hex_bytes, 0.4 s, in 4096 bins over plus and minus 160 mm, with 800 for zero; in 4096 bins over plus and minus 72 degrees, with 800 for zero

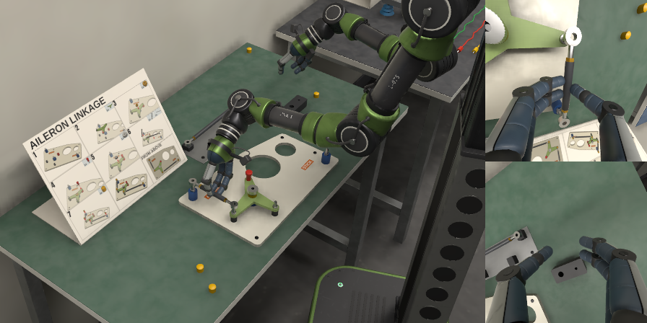R 178 1154 1760, -33 91 24, 82 15 55, 40, tips 0 -29 145, 12 28 147, -12 28 146. L -47 1193 1233, -17 93 -33, -56 -36 -75, 7, tips 0 14 145, 12 -10 146, -12 -10 146. Base. Camera 1270, 2 66 75, 100 -2 0

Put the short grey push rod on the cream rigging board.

8037FE804800800800AE08008008008008008008008008007FA7DA860800800800FFF800800800800800800800800800800800800
